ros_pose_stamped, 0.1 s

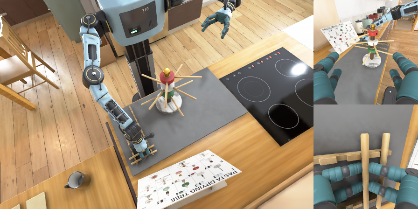R 647 -282 10, 34 0 -94, 94 2 34, 4, tips 19 -11 107, 19 10 107, -19 10 107, -19 -10 108. L 320 332 347, 41 -87 -27, -91 -42 -4, 100, tips 19 58 131, 19 -58 131, -19 -58 131, -19 58 131. Base. Camera 886 -229 939, -46 14 -88, 44 89 -9
right_pose: {position: {x: 0.6467, y: -0.2823, z: 0.0100}, orientation: {x: 0.690, y: 0.703, z: 0.120, w: 0.122}}
right_gripper: {position: 0.0042}
right_thumb: {thumb_x: 0.0186, thumb_y: -0.0105, thumb_z: 0.1072}
right_index: {index_x: 0.0186, index_y: 0.0099, index_z: 0.1074}
right_middle: {middle_x: -0.0186, middle_y: 0.0103, middle_z: 0.1075}
right_ring: {ring_x: -0.0186, ring_y: -0.0102, ring_z: 0.1078}
left_pose: {position: {x: 0.3203, y: 0.3322, z: 0.3472}, orientation: {x: 0.664, y: -0.438, z: 0.518, w: 0.314}}
left_gripper: {position: 0.0996}
left_thumb: {thumb_x: 0.0189, thumb_y: 0.0579, thumb_z: 0.1311}
left_index: {index_x: 0.0186, index_y: -0.0579, index_z: 0.1313}
left_middle: {middle_x: -0.0186, middle_y: -0.0579, middle_z: 0.1313}
left_ring: {ring_x: -0.0186, ring_y: 0.0575, ring_z: 0.1312}
base: {forward: 0.0000, left: 0.0000, turn_left: 0.000}

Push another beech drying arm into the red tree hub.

right_pose: {position: {x: 0.6453, y: -0.2801, z: 0.0218}, orientation: {x: 0.689, y: 0.705, z: 0.120, w: 0.121}}
right_gripper: {position: 0.0005}
right_thumb: {thumb_x: 0.0186, thumb_y: -0.0071, thumb_z: 0.1050}
right_index: {index_x: 0.0186, index_y: 0.0036, index_z: 0.1032}
right_middle: {middle_x: -0.0186, middle_y: 0.0040, middle_z: 0.1032}
right_ring: {ring_x: -0.0186, ring_y: -0.0035, ring_z: 0.1031}
left_pose: {position: {x: 0.3205, y: 0.3322, z: 0.3471}, orientation: {x: 0.664, y: -0.438, z: 0.518, w: 0.314}}
left_gripper: {position: 0.0999}
left_thumb: {thumb_x: 0.0188, thumb_y: 0.0580, thumb_z: 0.1311}
left_index: {index_x: 0.0186, index_y: -0.0582, index_z: 0.1312}
left_middle: {middle_x: -0.0186, middle_y: -0.0582, middle_z: 0.1312}
left_ring: {ring_x: -0.0186, ring_y: 0.0578, ring_z: 0.1311}
base: {forward: -0.0001, left: 0.0001, turn_left: 0.000}
